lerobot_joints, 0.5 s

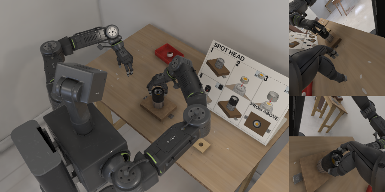R joints 95 2 -95 66 131 -75 -73, 464 122 105, 0 0 -100, -65 76 0, 49, tips 12 8 105, 20 70 105, 5 69 105, -9 34 50, -17 33 46. L joints 82 77 -83 90 125 -81 -78, 449 368 78, -1 -1 -100, -4 100 -1, 64, tips 12 -1 105, 20 -77 105, 5 -78 105, -8 -34 55, -18 -33 50. Torso joints 650. Base. Camera -114 -587 1156, 37 53 -76, 78 -62 -5
{"right_j1.pos": 94.6, "right_j2.pos": 2.1, "right_j3.pos": -94.7, "right_j4.pos": 65.8, "right_j5.pos": 131.1, "right_j6.pos": -74.7, "right_j7.pos": -73.0, "right_grip.pos": 61, "right_thumb_x.pos": 12.0, "right_thumb_y.pos": 8.0, "right_thumb_z.pos": 104.7, "right_index_x.pos": 20.0, "right_index_y.pos": 69.8, "right_index_z.pos": 105.5, "right_middle_x.pos": 4.9, "right_middle_y.pos": 69.2, "right_middle_z.pos": 105.3, "right_ring_x.pos": -8.5, "right_ring_y.pos": 33.9, "right_ring_z.pos": 50.5, "right_little_x.pos": -17.3, "right_little_y.pos": 32.7, "right_little_z.pos": 45.7, "left_j1.pos": 82.0, "left_j2.pos": 77.1, "left_j3.pos": -82.7, "left_j4.pos": 90.5, "left_j5.pos": 124.7, "left_j6.pos": -80.6, "left_j7.pos": -77.8, "left_grip.pos": 79, "left_thumb_x.pos": 12.3, "left_thumb_y.pos": -0.8, "left_thumb_z.pos": 104.6, "left_index_x.pos": 20.4, "left_index_y.pos": -77.2, "left_index_z.pos": 105.3, "left_middle_x.pos": 5.0, "left_middle_y.pos": -77.7, "left_middle_z.pos": 105.1, "left_ring_x.pos": -8.4, "left_ring_y.pos": -34.3, "left_ring_z.pos": 55.4, "left_little_x.pos": -17.9, "left_little_y.pos": -32.8, "left_little_z.pos": 50.0, "t1.pos": 649.6, "forward.pos": 0.0, "left.pos": 0.0, "turn_left.pos": 0.0}

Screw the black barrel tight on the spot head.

{"right_j1.pos": 102.2, "right_j2.pos": 10.9, "right_j3.pos": -103.7, "right_j4.pos": 85.3, "right_j5.pos": 125.0, "right_j6.pos": -48.1, "right_j7.pos": -37.7, "right_grip.pos": 42, "right_thumb_x.pos": 13.8, "right_thumb_y.pos": 29.3, "right_thumb_z.pos": 101.6, "right_index_x.pos": 19.0, "right_index_y.pos": 59.3, "right_index_z.pos": 104.5, "right_middle_x.pos": 4.9, "right_middle_y.pos": 57.7, "right_middle_z.pos": 103.1, "right_ring_x.pos": -8.4, "right_ring_y.pos": 34.8, "right_ring_z.pos": 47.2, "right_little_x.pos": -17.6, "right_little_y.pos": 33.7, "right_little_z.pos": 43.4, "left_j1.pos": 82.1, "left_j2.pos": 77.1, "left_j3.pos": -82.7, "left_j4.pos": 90.5, "left_j5.pos": 124.7, "left_j6.pos": -80.7, "left_j7.pos": -77.7, "left_grip.pos": 80, "left_thumb_x.pos": 12.2, "left_thumb_y.pos": -0.9, "left_thumb_z.pos": 104.6, "left_index_x.pos": 20.4, "left_index_y.pos": -77.4, "left_index_z.pos": 105.3, "left_middle_x.pos": 4.9, "left_middle_y.pos": -77.9, "left_middle_z.pos": 105.1, "left_ring_x.pos": -8.4, "left_ring_y.pos": -34.3, "left_ring_z.pos": 55.5, "left_little_x.pos": -17.6, "left_little_y.pos": -32.9, "left_little_z.pos": 49.2, "t1.pos": 648.5, "forward.pos": -0.1, "left.pos": -0.1, "turn_left.pos": 0.0}
